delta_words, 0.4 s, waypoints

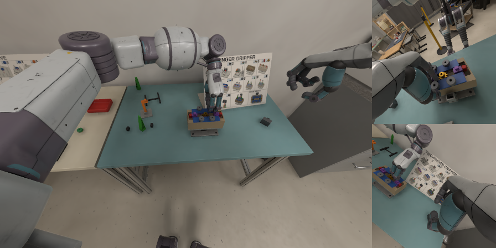R 382 261 347, 0 100 0, -26 0 97, 13, tips 24 34 133, 26 82 135, 9 54 93. L 122 428 470, -1 100 -1, -25 1 97, 26, tips 22 -33 153, 33 -81 155, 9 -79 155. Base. Head 11 51. Camera 560, 0 77 63, 100 0 0

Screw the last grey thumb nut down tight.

R up 1 tipaway 0 open 1t500500500i499501500m500500500 L left 2 up 4 ccw 50 tipright 1 open 1t499498500i500499500m500497500 B500500500 E499499
